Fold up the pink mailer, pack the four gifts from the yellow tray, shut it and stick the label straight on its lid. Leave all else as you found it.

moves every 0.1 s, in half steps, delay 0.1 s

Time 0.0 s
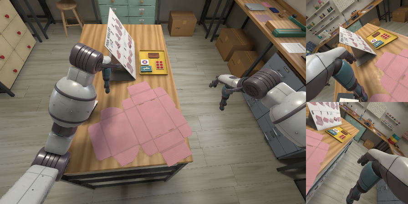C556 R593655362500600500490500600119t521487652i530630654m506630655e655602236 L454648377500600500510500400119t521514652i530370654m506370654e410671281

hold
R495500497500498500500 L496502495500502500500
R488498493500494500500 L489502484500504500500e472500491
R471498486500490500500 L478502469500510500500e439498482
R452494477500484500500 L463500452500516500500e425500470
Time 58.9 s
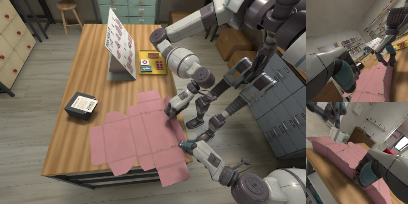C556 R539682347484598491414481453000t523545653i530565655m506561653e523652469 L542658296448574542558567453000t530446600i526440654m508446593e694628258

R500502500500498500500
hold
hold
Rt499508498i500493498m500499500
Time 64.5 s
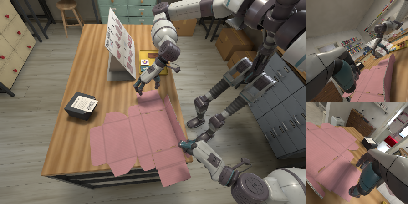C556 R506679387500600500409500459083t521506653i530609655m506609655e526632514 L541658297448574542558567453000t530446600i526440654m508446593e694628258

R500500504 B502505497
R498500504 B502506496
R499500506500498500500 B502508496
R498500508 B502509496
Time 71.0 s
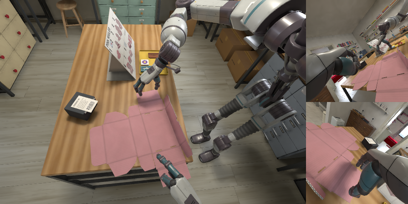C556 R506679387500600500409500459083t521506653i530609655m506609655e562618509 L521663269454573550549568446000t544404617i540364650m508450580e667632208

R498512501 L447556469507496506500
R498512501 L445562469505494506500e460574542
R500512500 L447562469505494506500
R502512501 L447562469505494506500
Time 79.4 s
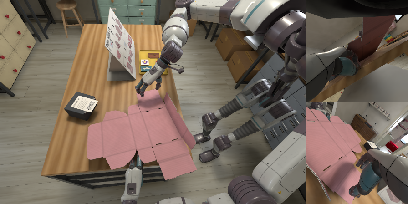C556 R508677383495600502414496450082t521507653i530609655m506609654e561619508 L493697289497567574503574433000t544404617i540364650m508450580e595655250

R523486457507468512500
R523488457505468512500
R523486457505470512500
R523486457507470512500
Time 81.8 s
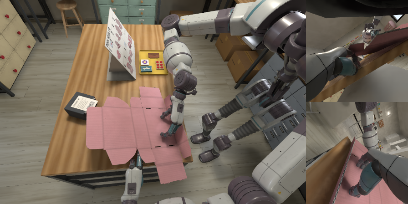C556 R528685333451587491508494400082t521506653i528609655m506609654e541634477 L493697289497567574503574433000t544404617i540365649m508450580e595655250

R496534501t503500500i503500500 Li501496499
R495530503i503500500
Rt506500500 Li502493498
Ri504500500 Li502492497
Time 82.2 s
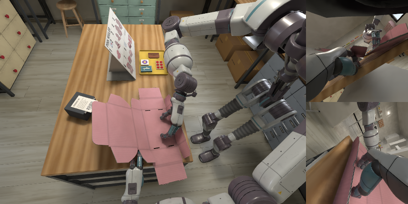C556 R528687333450586491507494400083t517506653i527609654m506609654e542636476 L493698289497567574503574433000t544404617i539369651m508450580e595655250

Rt507500501i505500501
Rt508500501 Li501492497
R498518501i505499501 Li502492497
Rt508500501i505499500 Li502493497
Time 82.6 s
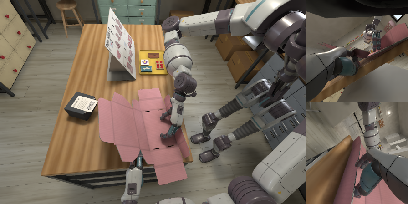C556 R528688333450586492507494400082t519507653i529610655m506609654e542636476 L493698289497567574503574433000t544404617i540366651m508450580e595655250

Rt508499501 Li502493497
Li501494497
hold
Ri501499500
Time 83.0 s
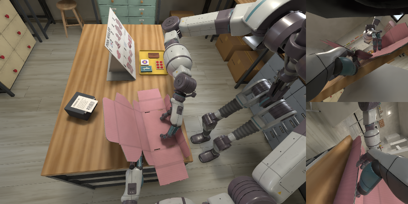C556 R528688333450586492508495400082t521507653i532610654m506609654e541636476 L493698289497567574503574433000t544404617i541361649m508450580e595655250

Rt507499500i500499501 Li501497498
Li501498499
Ri499498501 L499498502498502499500i501499499
L499498504496506501500i501500499
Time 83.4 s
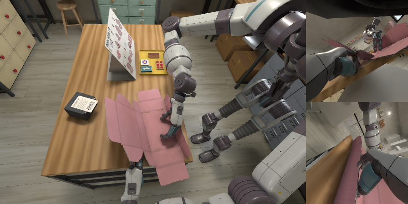C556 R528688333450586491508495400082t521507653i532610655m506609654e541636476 L493697289497567574503574433000t544404617i540361648m508450580e595655250

L496498505491512502500i501500500
Rt508499500i499499499 L496498505487514500500
L496496505485516500500i501500500
Ri499499500 L500494508485516500500i501500500
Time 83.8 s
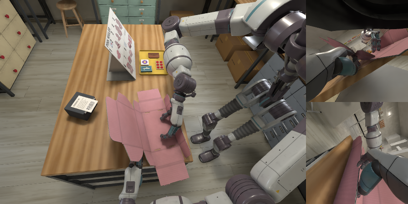C556 R528689333450586491509495400082t521507653i531609655m506609654e541635476 L493697289502570571499571430000t544404617i540362649m508450580e591652251

L502488515489514503500i501500500
Rt508499501 L504484520487510502500
L509480519485508502500
L511476518483506501500i502498499
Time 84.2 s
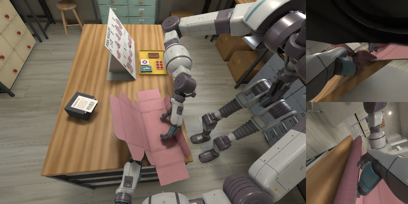C556 R528689333450586492508496400082t521507653i529609655m506609654e541635476 L493695292507576565492565425000t544404617i540365650m508450580e589650252

L514474517482502503500
Rt508498500i501500500 L516476515480500504500e533490458
L519478514480498504500i502496499
L521478515478498504500
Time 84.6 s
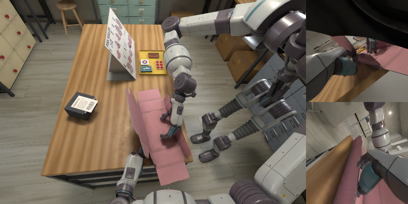C556 R528689333450586492508496400082t521507653i529609655m506609654e541635476 L496691294507583555490555417000t544404617i540366650m508450580e593648246

L522482517480496503500i502495498
L523484515480494503500
Ri500501499 L525488514482490503500
L526488510482488503500i503496498
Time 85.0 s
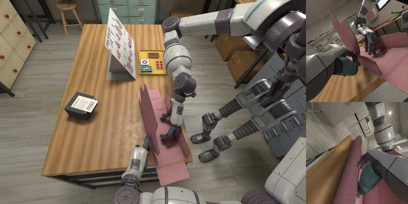C556 R528689333450586492508496400082t521507653i530609655m506609654e541635476 L500687297504591542492542410000t544404617i539365650m508450580e600646238

L528490511483488501500
Ri500501500 L528494512484488499500
L526498512485490500500i504497498
Ri501501501 L520500510487492500500
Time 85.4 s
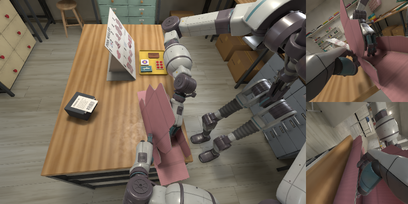C556 R528689333450586492508496400082t521506653i530609654m506609654e541635476 L504685298500595531500531405000t544404617i539363649m508450580e607645232

L512500508492494500500
L507502504i503499500
L503504503498500499500i504497500
L502504501i504499500e501492496
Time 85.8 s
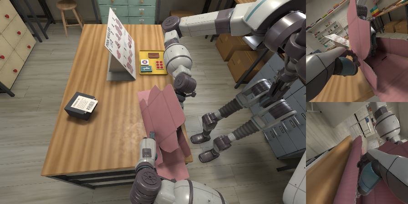C556 R528688333450586491508495400082t521507653i530609655m506609654e541635476 L507684299499597525506525403000t544404617i540363649m508450580e611644229

hold
hold
L502504501502502494500
L504506501502500486500i502501500
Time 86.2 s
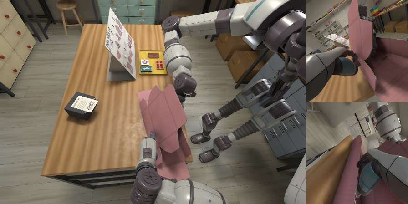C556 R528689333450586492508496400083t522506653i530610655m506609654e541635476 L507684299499597525506525403000t544404617i541362649m508450580e611643228

L506508502505498476500i501501501
L508510502507498471500
Ri499500500 L508512502508498467500i501501500
L507512504508498467500i502500500
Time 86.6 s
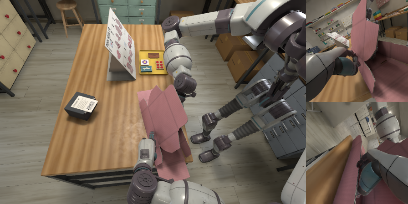C556 R528689333450586492508496400083t522506653i530610655m506609654e541635476 L509685300512595528511527404000t544404617i541363650m508450580e608643230

L508512502508496467500i502500500
L508512500508496467500
L508512500508496467500
Ri501500500 L508512502507498469500e478502516
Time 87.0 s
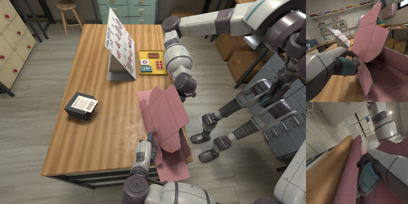C556 R528689333450586493508496400083t522506653i529610655m506609654e541635476 L511686300532588535521529407000t544404617i541363650m508450580e604645234

L505512504506498473500
R499510504 L505510504504498480500i501500500
R501496502 L504506501503500489500
R505484506i501499500 L502504501
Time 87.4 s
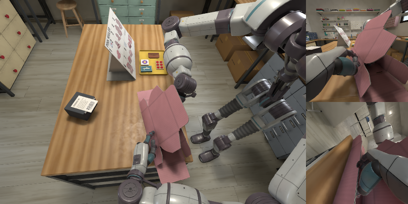C556 R528689333450586493508496400083t522506653i530610655m506609654e541635476 L513688301546579540528529409000t544404617i541363650m508450580e600645237

R502484515e503484520
R496490528t496501500e509478532 Li499501500
R488498548t494501500i499500500e521472550 Li499502500
R482498568t494501500e531466565 Li499501500
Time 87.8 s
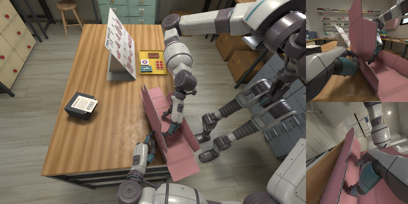C556 R528686335451587492508495400084t527505653i530609655m506609654e542633479 L513688301548578540529530409000t544404617i541363649m508450580e600646238

R475500582e537458578
R474498586e541452579
R475496584e544448576
R480496582e544450569
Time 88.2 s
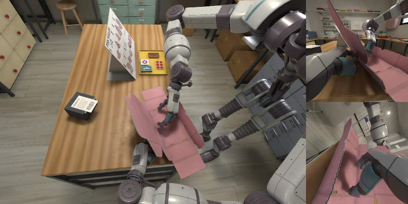C556 R523686350451587491508495400083t522506653i529609655m506609654e549625494 L513688301548578540529529409000t544404617i540364650m508450580e600646238

R480492582e545448566
R480488582
R475482582
R473482582
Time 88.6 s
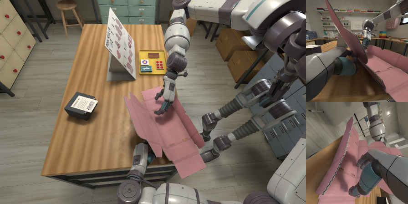C556 R519684367451586491508494400083t522506653i529609655m506609654e558614507 L513688301548578540529529409000t544404617i540364650m508450580e600646238

R475480584
R481478586
R487480586
R489480578
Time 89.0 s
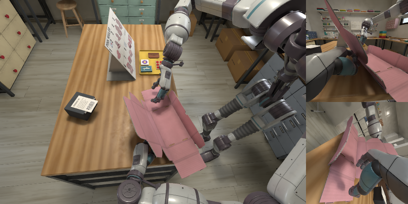C556 R515680384451587491508494400083t522506653i529609655m506609654e569603519 L513688301548578540529529409000t544404617i540364650m508450580e600646238

R490486560
R492492539
R496498520
R498500508
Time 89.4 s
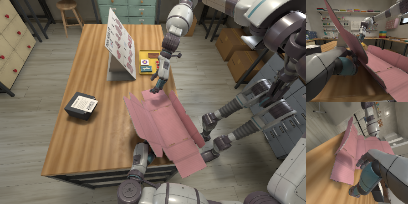C556 R513677396451587491508494400083t522506653i529609655m506609654e579596525 L514688301548578540529529409000t544404617i540364650m508450580e600646238

R500500500
hold
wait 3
L502500501
hold
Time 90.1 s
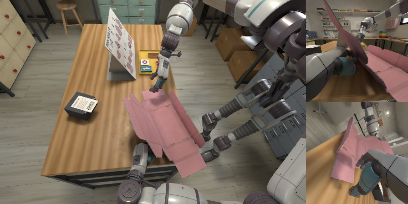C556 R513676397451587492508495400083t522506653i529609655m506609654e580596526 L513688301548578540529529409000t544404617i540364650m508450580e600646238

hold
hold
R503500497501502498500t500496500i500504500m500504500
R506500495501506496500t500493500i500508500m500508500
R509500490500510492500t500490500i500510500m500510500
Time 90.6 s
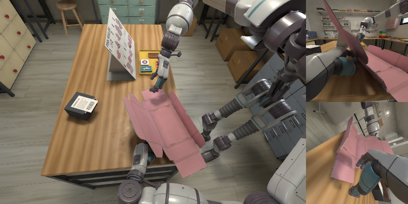C556 R513677397451587492507495400085t522505653i529610655m506610654e579596526 L514688301548578540529529409000t544404617i540364650m508450580e600646238

R512500489502514488500t500489500i500510500m500510500
R515498484503520484500t500490499i500509500m500510500
R518498480501526482500t500492498m500510500
R523498478502528478500i500505499
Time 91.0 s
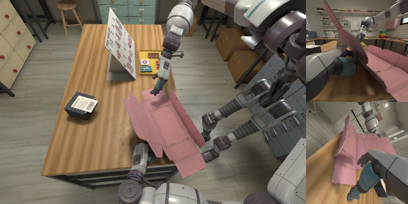C556 R515677395457590497497496400112t521491653i530625655m506624654e577597524 L514688301548578540529529409000t544404617i540364650m508450580e600646238

R525498478502528478500t500497499e468510480
R525498478503530476500e467508478
R525498478503530476500
R523496478502530478500 L501498498
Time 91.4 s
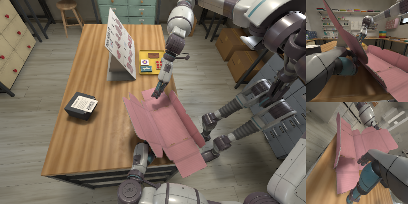C556 R521677391472596506477499403119t521487652i530628654m506630654e571600521 L514688301548578540529529409000t544404617i540364650m508450580e600646238

R525502480502528478500
R521498479503528476500
R520498481503530476500
R518498480503530476500
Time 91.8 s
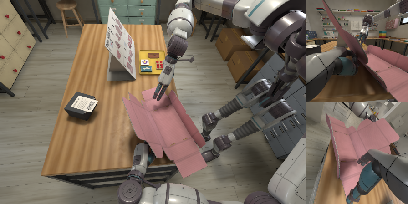C556 R526676387490599511458506409119t521486652i530629654m506630654e565603516 L514688301548578540529529409000t544404617i540364650m508450580e600645238

R520500481504530478500
R521502471503528482500 L496500499
R527504458502526486500e454524457 L492500498
R532506443502526492500e444532444 L485498494
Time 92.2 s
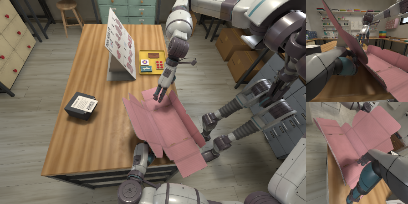C556 R531676383508599513442515420119t521486652i530629654m506630654e559606510 L514688301548578540529529409000t544404617i540364650m508450580e600645238

R533508431503526497500e438540427 L481498492
R534506422502526499500 L474496490
R534510422503526497500 L470502489
R534512422503524497500 L466506488
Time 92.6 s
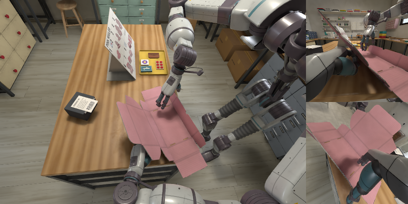C556 R538677370514598513429519432119t521486652i530629654m506630654e547614497 L510687300548578540528530409000t544404617i540364650m508450580e597645240

R532512422502524499500 L464500487
R533512424502524501500e451546398 L464500489
R534512427502522501500e459542398 L464500489
R531512426499518502500e465540400 L464500489
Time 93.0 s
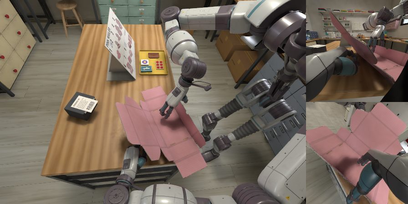C556 R545680355518598511418522446119t521486652i530629654m506630654e537625478 L503688297548578541529530409000t544404617i540364650m508450580e590643244

R522514427499516502500e474540405 L466500490
R498514437498512508500 L472502489
R470508447495510511500 L476498491
R449508462493508515500 L483502493
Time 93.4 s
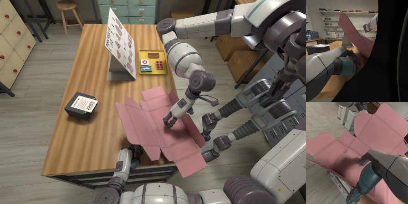C556 R548682340518598509412520456119t521486652i530629654m506630654e531632459 L496688295548578541529530409000t544404617i540364650m508450580e583640250

R440508470492506514500e495502488 L489502497
R442506476493504515500e495496494
R451504481494502513500e497498497
R469502486495502509500e501500498
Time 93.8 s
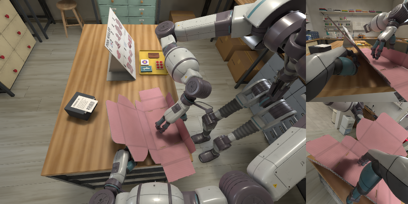C556 R537684333509599504409510460119t521486651i530629654m506630654e530633455 L494688294548578540529529409000t544404617i540364650m508450580e580638253

R479504494
hold
R496502499499500502500t501501500
R500500500
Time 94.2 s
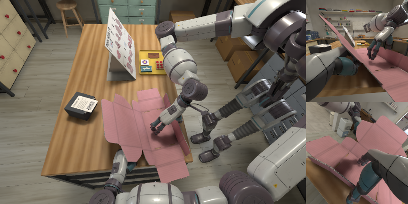C556 R532684331505600502408506461119t521486651i530629654m506630654e530633455 L494688294548578540528529409000t544404617i540364650m508450580e580638253

Rt500501500
hold
hold
Rt500499500
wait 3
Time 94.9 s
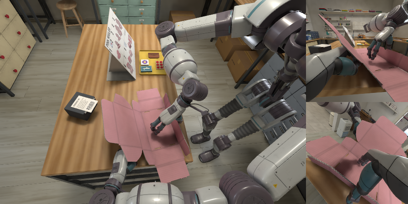C556 R532684331505600502408505460119t522485651i530629654m506630654e530633455 L494688294548578540528529409000t544404617i540364650m508450580e580638253

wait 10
Rt500501501
hold
hold
hold
Rt500502500
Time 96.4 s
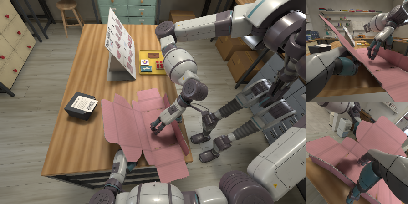C556 R532684332505600502408505460119t522486652i530629654m506630654e530633455 L494688294548578540529529409000t544404617i540364650m508450580e580638253

hold
hold
Rt500502501
R502502501
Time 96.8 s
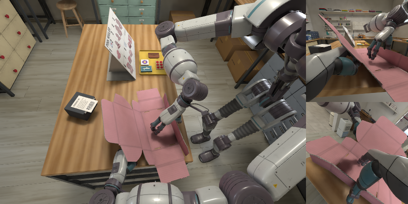C556 R532684331505600502408505460119t521487651i530629654m506630654e530633455 L494688294548578540529529409000t544404617i540364650m508450580e580638253

R516502503499504502500
R529504507499506504500t500499500
R545506509498510508500
R553508510497510510500e508526488
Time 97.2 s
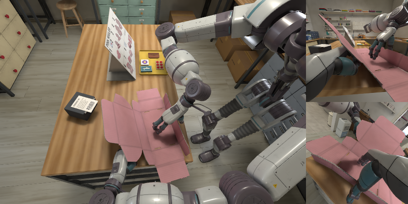C556 R536685332503600501407503463119t522488652i530629654m506630654e531634454 L494688294548578540528529409000t544404617i540364650m508450580e580638253

R558508509497512510500t500499500e508528481
R554510508498512508500e508530479
R550514507498510506500e511534478
R546522506498508506500e512532481
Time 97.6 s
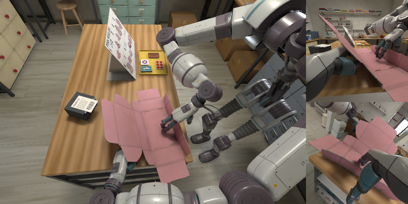C556 R546686334497600498404497471119t522487652i530629654m506630654e533640452 L494688294548578540528529409000t544404617i540364650m508450580e580638253

R534528506
R520528504
R510520503
R504514501
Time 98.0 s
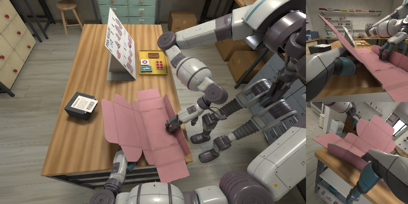C556 R552691335494600497404493474119t522487652i530629654m506633653e535645449 L494688294548578540528529409000t544404617i540364650m508450580e580638253

Rm500496502
Rm500495502
hold
Rm500494502 L499500502
L501502504
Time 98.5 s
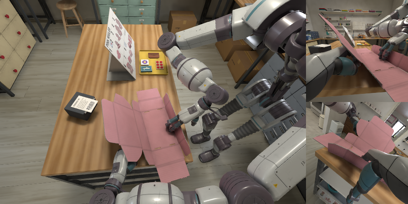C556 R553691335492600497404492474119t521486652i530629654m506633654e535646449 L494688294548578540528529409000t544404617i540364650m508450580e580638253

Rm501493502 L503506511
L507510517
Rm501493502 L510512522
Rm500492502 L512514522
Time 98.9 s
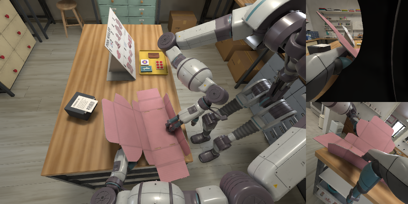C556 R552691335492600497404491474119t521486652i530629654m506633654e535646449 L495689296548578540528529409000t544404617i540364650m508450580e581639252

Rm500492502 L513512525
Rm500491502 L516510524499498502500e522512484
L517502520e526508474
L521492513499498504500e532508470
